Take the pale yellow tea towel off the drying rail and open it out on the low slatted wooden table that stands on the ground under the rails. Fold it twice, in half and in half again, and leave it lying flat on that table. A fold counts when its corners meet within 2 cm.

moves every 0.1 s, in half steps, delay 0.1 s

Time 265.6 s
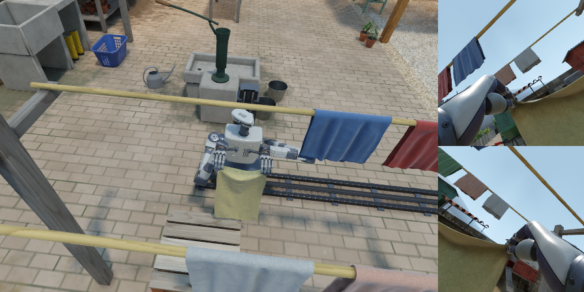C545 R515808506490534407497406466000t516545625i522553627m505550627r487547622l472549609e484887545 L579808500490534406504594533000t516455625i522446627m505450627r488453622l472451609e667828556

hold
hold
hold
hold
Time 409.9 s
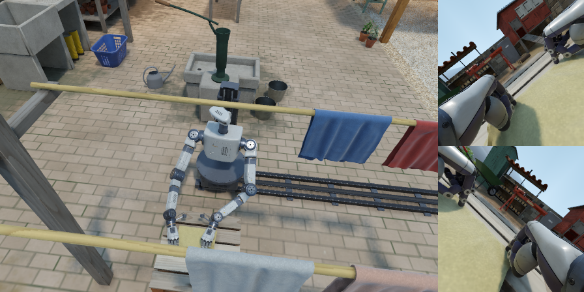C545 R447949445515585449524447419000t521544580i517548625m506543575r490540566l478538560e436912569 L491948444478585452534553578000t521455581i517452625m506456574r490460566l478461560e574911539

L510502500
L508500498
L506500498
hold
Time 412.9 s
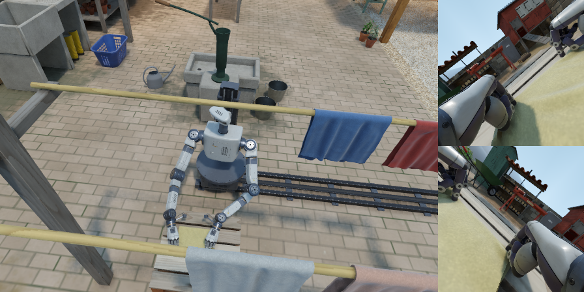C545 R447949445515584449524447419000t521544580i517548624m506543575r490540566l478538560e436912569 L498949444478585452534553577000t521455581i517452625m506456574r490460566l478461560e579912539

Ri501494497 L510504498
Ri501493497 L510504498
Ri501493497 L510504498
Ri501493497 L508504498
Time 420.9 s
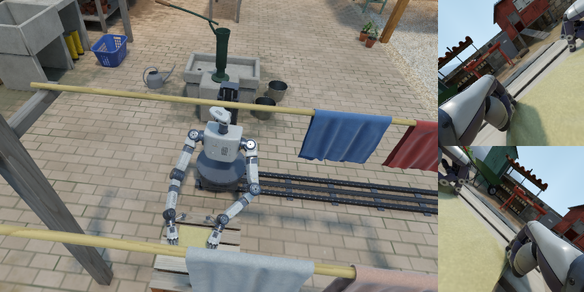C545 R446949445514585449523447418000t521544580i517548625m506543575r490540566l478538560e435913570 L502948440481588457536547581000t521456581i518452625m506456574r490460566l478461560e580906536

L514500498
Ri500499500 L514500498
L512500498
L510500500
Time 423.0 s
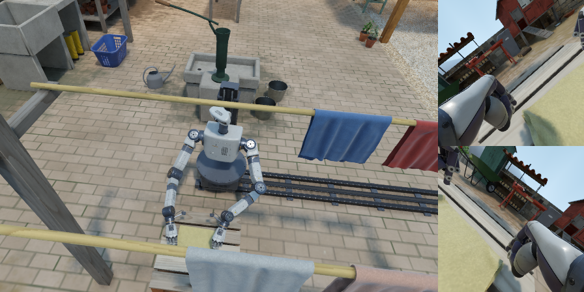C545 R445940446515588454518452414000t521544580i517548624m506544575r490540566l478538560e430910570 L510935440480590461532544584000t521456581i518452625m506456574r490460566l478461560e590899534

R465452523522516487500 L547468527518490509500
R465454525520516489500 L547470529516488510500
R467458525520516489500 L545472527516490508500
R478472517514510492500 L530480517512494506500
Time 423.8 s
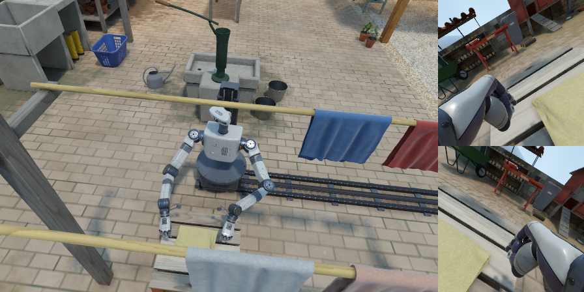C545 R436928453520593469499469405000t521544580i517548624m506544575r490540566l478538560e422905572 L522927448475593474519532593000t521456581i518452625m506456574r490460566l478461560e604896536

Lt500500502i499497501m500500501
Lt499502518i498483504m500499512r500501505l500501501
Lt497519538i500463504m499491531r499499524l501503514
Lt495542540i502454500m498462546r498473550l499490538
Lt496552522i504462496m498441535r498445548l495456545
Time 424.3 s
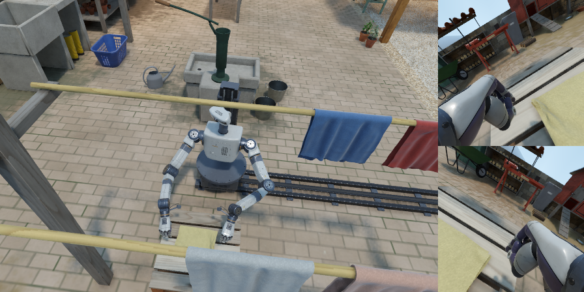C545 R436928453520593469499469405000t521544580i517548624m506544575r490540566l478538560e423905572 L522927448475593474519532593000t520459601i516434629m506456590r490462576l478463564e604896536

Lt498536504i502478495m499450516r499438526l494435525
Lt499518497i503490497m500473501r500466506l497451504
Lm500491499r500484498l499476494
Lr500493498l499492496
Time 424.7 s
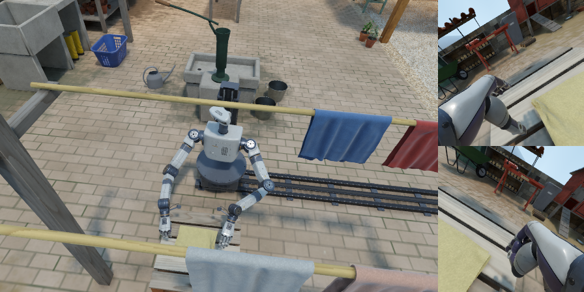C545 R436928453520593469499469405000t521544580i517548624m506544575r490540566l478538560e423905572 L522927448475593474519532593096t515509624i520398625m504396625r488400623l472404606e604896536

Li500497499l499496498
Rt500500504i499505502m500500501
Rt499496522i499522504m500502515r500498508l500499502
Rt496476540i500541503m499516536r499505532l501497518
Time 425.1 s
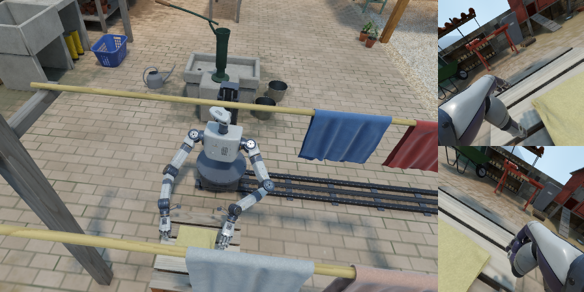C545 R436928453520593469499469405000t521544581i517549625m506543575r490540566l478538560e423905572 L522927448475593473519532593096t515512623i521396625m504393625r488394622l472396603e604896536

Rt495452537i502549499m498549546r498536552l498516542
Rt496450519i504535497m499557532r497564543l493550544
Rt498470503i502520495m500544511r499558519l492563522
Rt499487497i503509497m500520500r500526502l497546499
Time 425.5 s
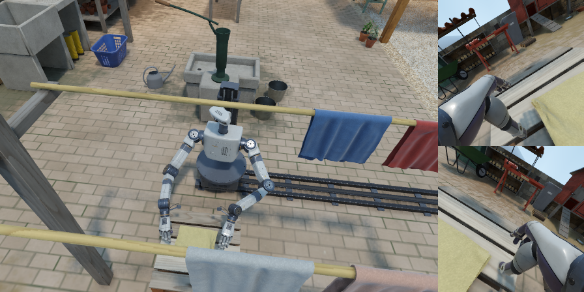C545 R436928453520593469499469405076t516501626i518597627m504587625r488574621l475556605e423905572 L522927448475593474519532593096t515512623i521396625m504393625r488393621l472396602e604896536

Ri502504499r500511498l501518494
Rl501507496
Rl500505498
R498496504500500502500 L502496504
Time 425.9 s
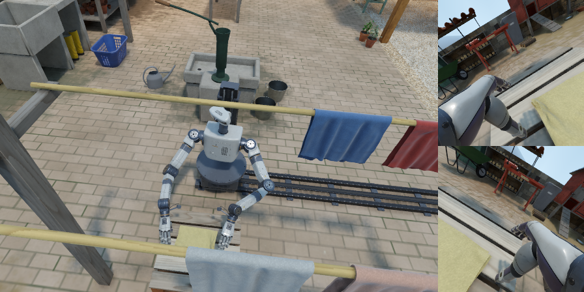C545 R436928453520593469500469405096t515488623i521606624m504606625r487606622l472601604e423905572 L522927448475593474519532593096t515512623i521396625m504393625r488393621l472396602e604896536

R491478528498502504500e469506527 L517478524496498496500
R484458558494502508500e445512552 L531458547494498492500e550484515
R478442577492502510500e434512566 L542444561492498490500e563478520
R478438583492502512500 L542442565492498490500e563476522
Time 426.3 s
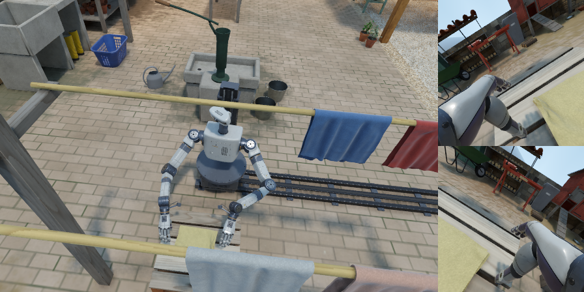C545 R434925458517593467499467406096t515488623i521606624m504606625r487607621l472605602e418906576 L525923452477593471519533592096t515512623i521396625m504393625r488393621l472396602e608895538

R478440581494502510500 L542444567492498492500e559478524
R478440581494500510500 L542444567492498492500
R476438581494500510500 L544442567492498490500
R476440581494502510500 L544444565492498490500
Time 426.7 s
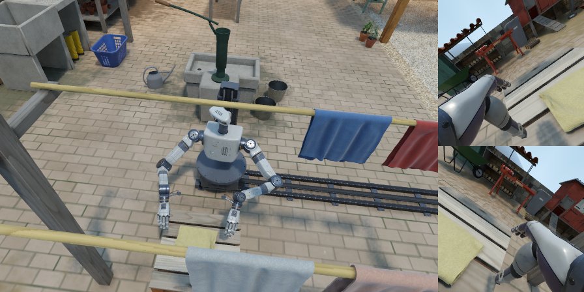C545 R430913473509592463501462407096t515488623i521606624m504606625r487607621l472605602e406907589 L533912464483592465520538590096t515512623i521396625m504393625r488393621l472396602e620891542

R476440581494502510500 L544442565492498490500
R478442577494502510500 L540446561492498490500
R485460552496500508500 L527464543
hold
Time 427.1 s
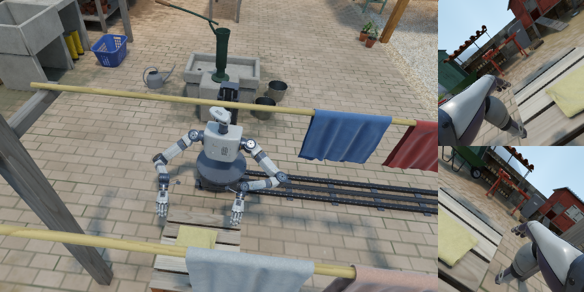C545 R425901488502591458502458409096t515488623i521606624m504606625r487607621l472605602e397904600 L542901476489591459521542588096t515512623i521396625m504393625r488393621l472396602e629886548

R498498502 L502498502
hold
hold
hold
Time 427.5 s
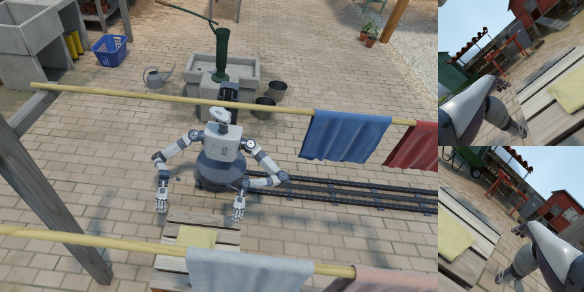C545 R424899491501591458503458409096t515488623i521606624m504606625r487607621l472605602e396903602 L543899478490591459521542588096t515512623i521396625m504393625r488393621l472396602e630885548

hold
hold
hold
hold
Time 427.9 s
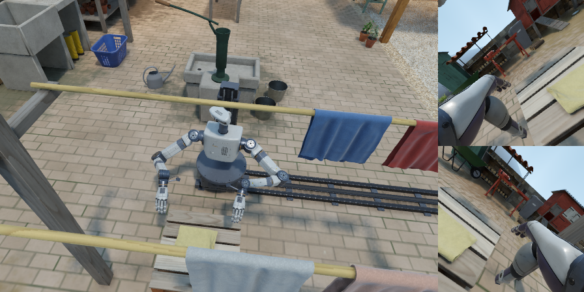C545 R424899491501591458503458409096t515488623i521606624m504606625r487607621l472605602e396903602 L543899478490591459521542588096t515512623i521396625m504393625r488393621l472396602e630885548

hold
hold
hold
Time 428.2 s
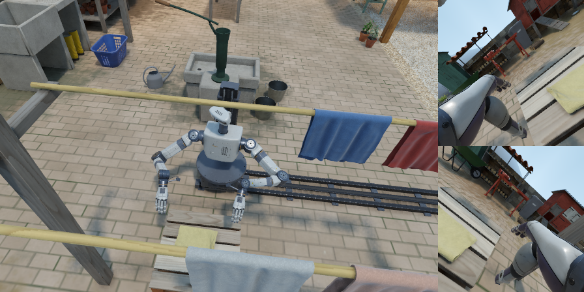C545 R424899491501591458503458409096t515488623i521606624m504606625r487607621l472605602e396903602 L543899478490591459521542588096t515512623i521396625m504393625r488393621l472396602e630885548

hold
hold
hold
hold
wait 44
done
